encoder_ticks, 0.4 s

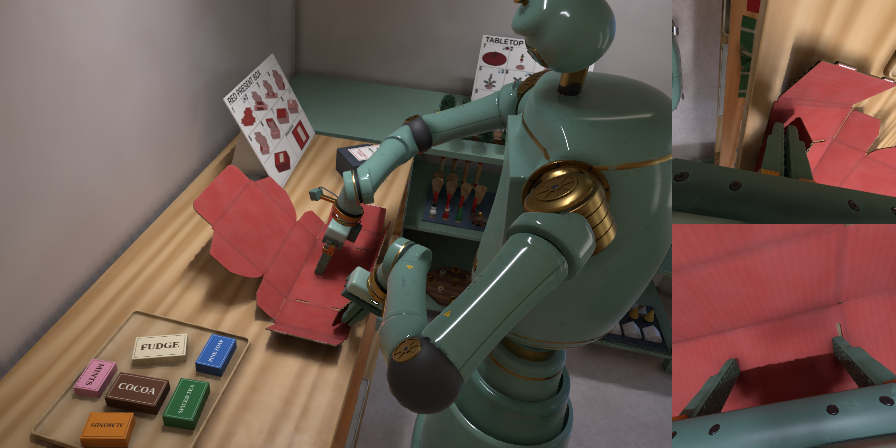R joints 67 18 -84 96 75 -103 -69, 485 -41 817, 29 -1 -96, -3 -100 0, 109. L joints 63 56 -93 137 51 -87 26, 381 176 843, 46 -14 -88, 89 6 45, 3. Torso joints 314. Base. Camera 255 945 1597, 17 -81 -56, -97 -25 5
2806,2257,1092,3141,2906,876,1262,109,2763,2683,991,3605,2628,1057,2346,3,314,0,0,2048

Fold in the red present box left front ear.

2801,2253,1086,3130,2906,879,1248,110,2813,2559,1006,3536,2713,988,2390,7,313,0,0,2048
